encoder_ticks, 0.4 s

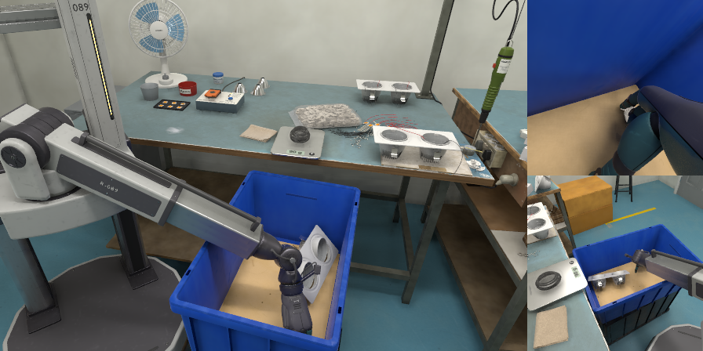R joints -51 62 219 -40 -56 92, 537 463 439, -3 2 -100, 94 -33 -4, 67, tips 15 -10 122, 15 107 117, 6 36 87, -8 31 78, -18 32 70. Torso joints 470. Camera 1016 22 1387, -71 46 -54, 54 84 1
1464,2753,219,1592,1410,3097,67,15,-10,122,15,107,117,6,36,87,-8,31,78,-18,32,70,470

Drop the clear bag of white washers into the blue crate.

1474,2748,225,1639,1413,3067,55,15,-10,122,17,89,122,6,37,87,-8,31,78,-18,33,71,469
